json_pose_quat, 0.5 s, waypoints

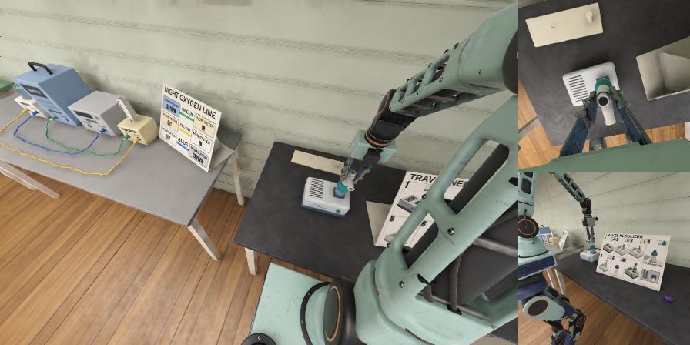R 455 -24 198, 5 0 -100, 4 -100 0, 28. Base. Camera -10 159 708, 58 20 -79, 32 -95 0
{"arm": {"position": [0.455, -0.024, 0.198], "rotation": [0.001, 0.999, 0.021, 0.027], "gripper": 0.028}, "base": [0.000, 0.000, 0.000]}

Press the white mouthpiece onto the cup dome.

{"arm": {"position": [0.455, -0.024, 0.190], "rotation": [0.001, 0.999, 0.021, 0.026], "gripper": 0.000}}
